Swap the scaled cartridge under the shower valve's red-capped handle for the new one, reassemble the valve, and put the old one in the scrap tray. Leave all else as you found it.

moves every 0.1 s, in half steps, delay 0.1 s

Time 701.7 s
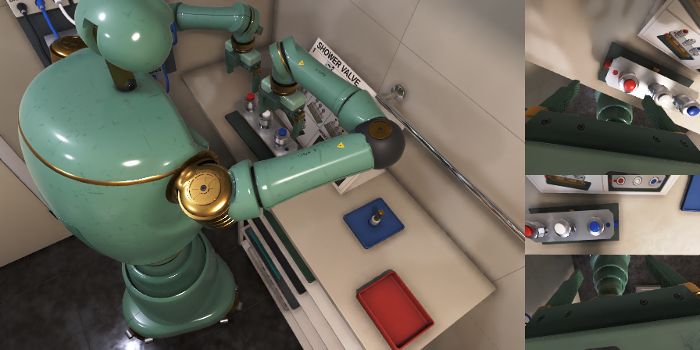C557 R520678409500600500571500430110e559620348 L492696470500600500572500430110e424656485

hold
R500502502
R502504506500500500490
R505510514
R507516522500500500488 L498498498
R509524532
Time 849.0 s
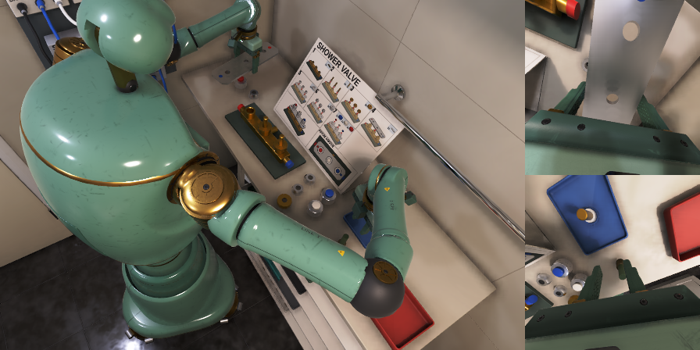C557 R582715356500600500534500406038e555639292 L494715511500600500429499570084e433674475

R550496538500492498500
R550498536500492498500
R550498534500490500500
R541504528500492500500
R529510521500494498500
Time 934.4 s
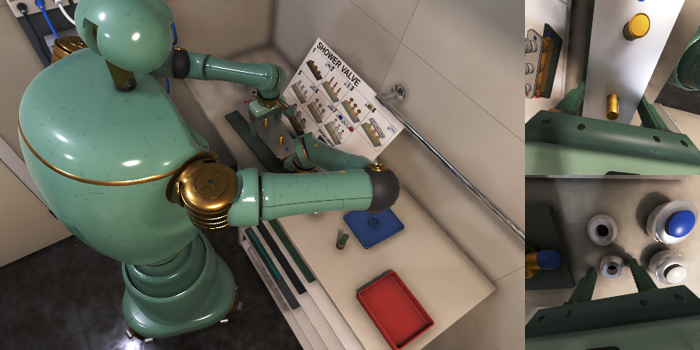C557 R540738393500600500571500430058e563642338 L514724445500600500419500442086e444678464

hold
hold
L500500498
hold
hold
hold
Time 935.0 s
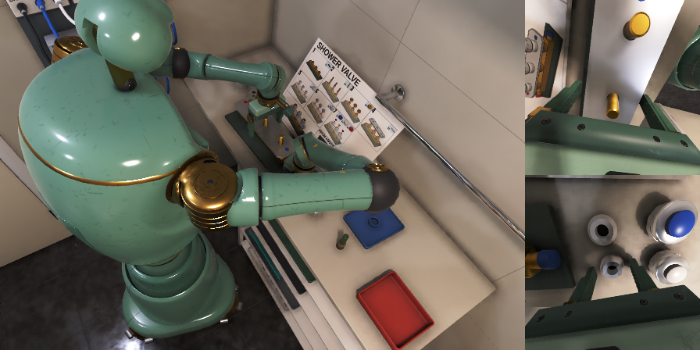C557 R540738393500600500571500430058e563642339 L514724445500600500419500442102e444678465

L500492500
L500484498
L498472498
L498462498
L498454500
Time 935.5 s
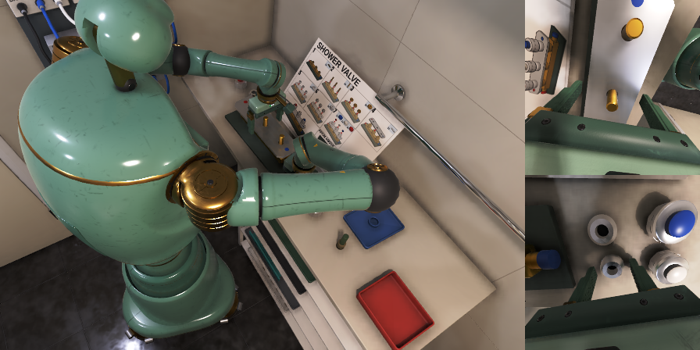C557 R540738393500600500571500430058e563642339 L514720445500600500419500442102e444676466

L500450500
L500448502e509470512
L498450502
L496458508500494500500
L497468514500488500496
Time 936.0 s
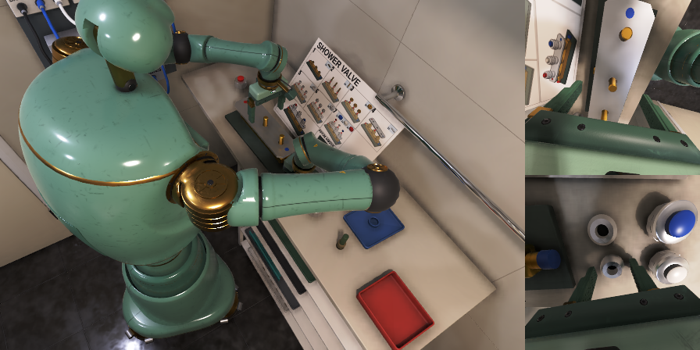C557 R540738393500600500571500430058e563642338 L513705446500600500420500440102e446665470

L495482520500482500500
L495490524500476500497
L493498526500472502500
L493500528500470500497
L495500530500470500500
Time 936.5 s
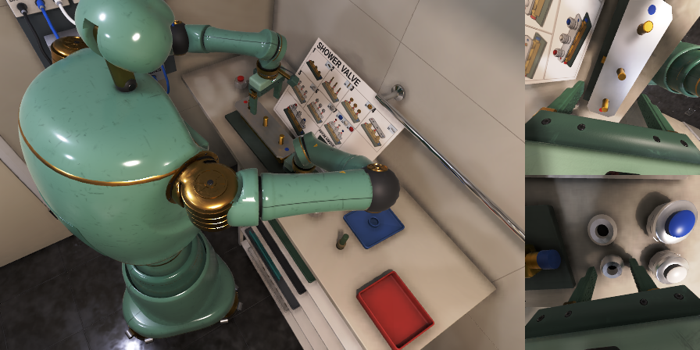C557 R540738393500600500571500430058e563642338 L512703453500600500436500423092e444662474

L493500532500470500497
L491502530500470500500e486502509
L491500530500470500496
L493500532500470500500
L493500532500470500497
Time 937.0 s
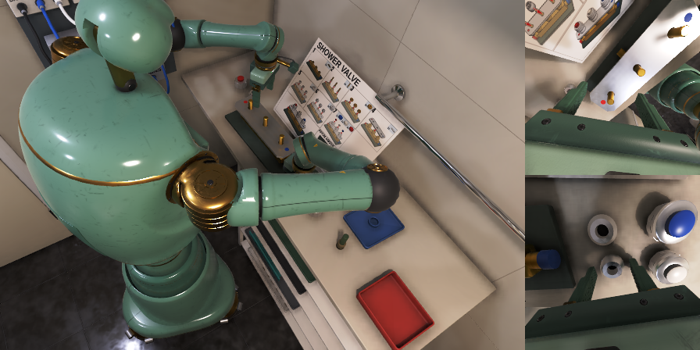C557 R540738393500600500571500430058e563642338 L510703462500600500461500408085e440661477

L491502532502470500500
L491502532502470500497
L491500532500470500500
L491500530500470500497
L491500530500470500500
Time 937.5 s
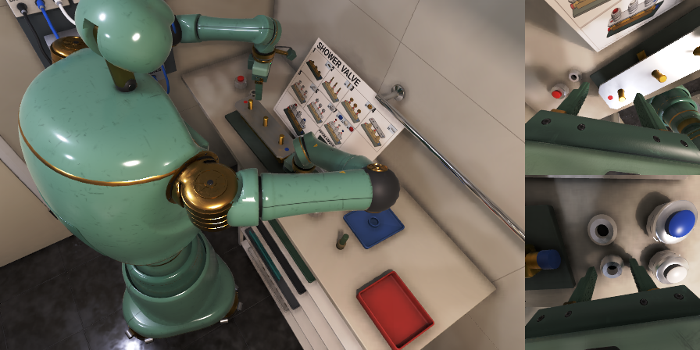C557 R540738393500600500571500430058e563642338 L508704472500600500490500401076e437659479

L491500530500470500497
L491500532500470500500
L493500532500470500497
L493500530500470498500
L493500530502470498497
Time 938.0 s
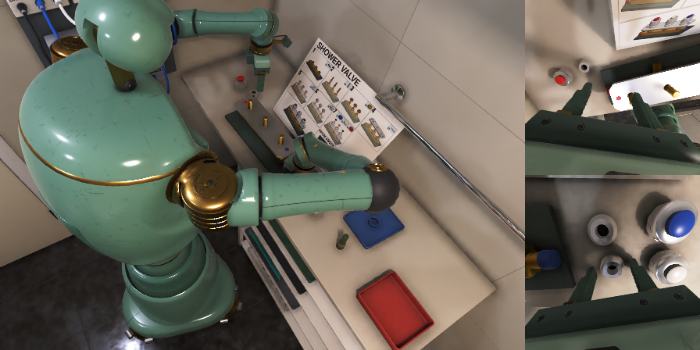C557 R540738393500600500571500430058e563642338 L506704481500600500519500402070e434657481

L493500532502470500500
L493500532500470500497
L493500530500470500500
L493500530500470500497e496502500
L493502528500470500500
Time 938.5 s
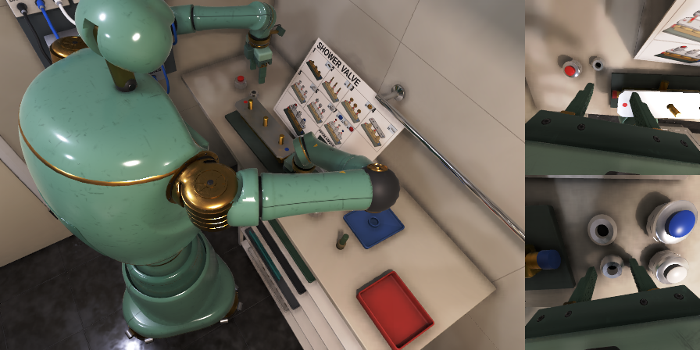C557 R540738393500600500571500430058e563642338 L504704490500600500547500412061e432656482

L493506526500470500497
L493508524500470500500
L493510520502472500500
L493518522502478500500
L495528522500484500500
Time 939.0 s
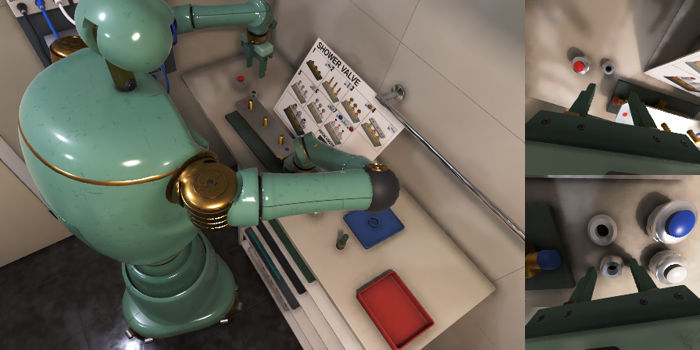C557 R540738393500600500571500430058e563642338 L502708496500600500569501427058e432657482

L497542516500490500500
L498556508500498498503
L498562502
L498560500502500500495
L498550500
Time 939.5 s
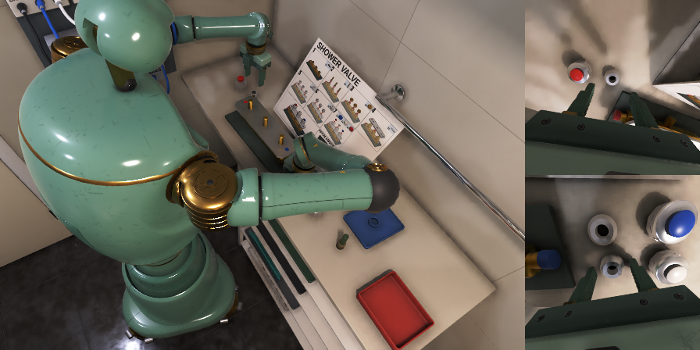C557 R540738393500600500571500430058e563642338 L502721499500600500571500430061e432662480

L498540500
L498530500
L500524500
L500524498
L498524498
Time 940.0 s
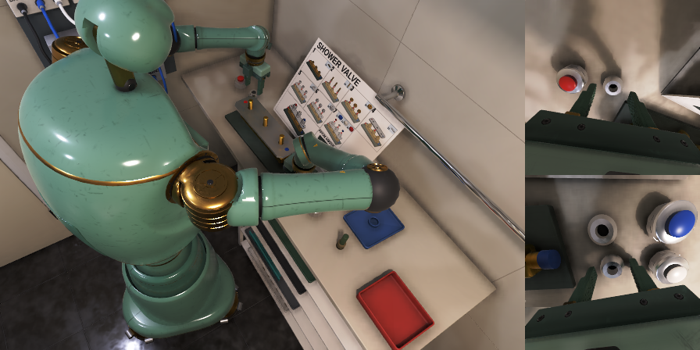C557 R540738393500600500571500430058e563642338 L502731499500600500572500430056e433667478

L498524500
L500522500
L500520500
L500516500
hold
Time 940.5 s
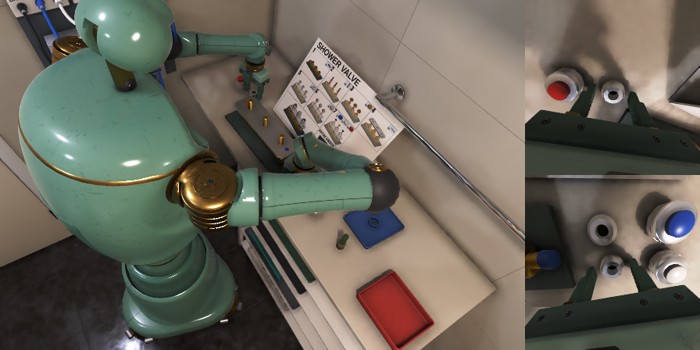C557 R540738393500600500571500430058e563642338 L502738499500600500571500430056e435671475

hold
hold
L498498500500500500460
L498500500500500500460
L500500500500500500461
